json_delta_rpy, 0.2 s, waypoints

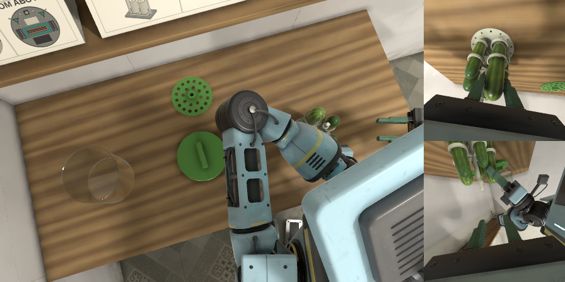R 378 -104 269, 7 99 -14, -100 7 0, 38. L 371 27 142, 59 2 -81, -3 100 0, 39. Base. Camera 184 353 1118, 19 0 -98, 0 -100 0

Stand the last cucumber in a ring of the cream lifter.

{"right": {"position": {"x": -0.1, "y": 0.0, "z": 0.4}}, "left": {"position": {"x": -1.0, "y": -1.0, "z": -14.0}, "grip": 0.30}, "base": {"forward": -0.1, "left": 0.0, "turn_left": 0.0}}
